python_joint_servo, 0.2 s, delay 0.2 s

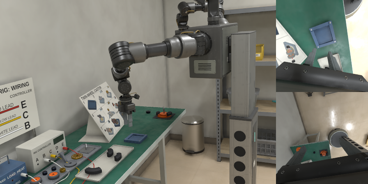R joints 154 53 -140 111 -84 34 -146, 424 -448 443, 0 0 -100, -99 -16 0, 110. L joints 93 58 -122 115 -62 -11 28, 408 399 108, 0 0 -100, -90 44 0, 38. Torso joints 824. Base. Camera -437 1592 631, 52 -82 -23, -85 -52 -8
right.servo_j([2.680, 0.919, -2.441, 1.932, -1.471, 0.585, -2.544])
right.gripper.move(0.110)
left.servo_j([1.619, 1.020, -2.125, 2.015, -1.090, -0.184, 0.490])
left.gripper.move(0.038)
torso.move(0.824)
base.move(0.000, 0.000, 0.000)

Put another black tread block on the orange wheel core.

right.servo_j([2.680, 0.918, -2.442, 1.930, -1.471, 0.585, -2.545])
left.servo_j([1.652, 1.250, -2.138, 1.849, -1.091, -0.102, -0.074])
